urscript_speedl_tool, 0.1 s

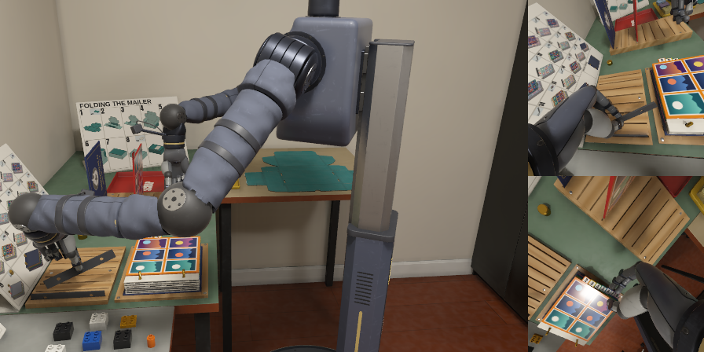R -252 490 1136, 9 67 -74, -8 74 67, 17, tips 15 31 124, 23 63 125, 6 63 125, -10 40 64, -22 40 57. L -410 548 871, 29 95 10, 48 -5 -88, 0, tips 15 -39 124, 17 -52 125, 7 -44 67, -10 -40 60, -21 -40 54. Base. Camera 631, 1 35 94, 100 -2 0

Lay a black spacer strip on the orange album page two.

speedl(in_tool([0.003, -0.002, -0.013, 0.00, 0.00, 0.00]), a=5) # right
rq_move(210) # right
set_thumb([0.000, 0.000, 0.000]) # right
set_index([0.000, 0.000, 0.000]) # right
set_middle([0.000, 0.000, 0.000]) # right
set_ring([0.000, 0.000, 0.014]) # right
set_little([0.003, -0.004, 0.010]) # right
speedl(in_tool([0.083, 0.059, -0.041, 0.05, 1.03, -1.21]), a=5) # left
rq_move(255) # left
set_thumb([0.000, 0.000, 0.000]) # left
set_index([0.000, 0.000, 0.000]) # left
set_middle([0.000, 0.000, 0.000]) # left
set_ring([0.000, 0.000, 0.000]) # left
set_little([-0.002, -0.005, -0.012]) # left
set_base([0.000, 0.000, 0.00])
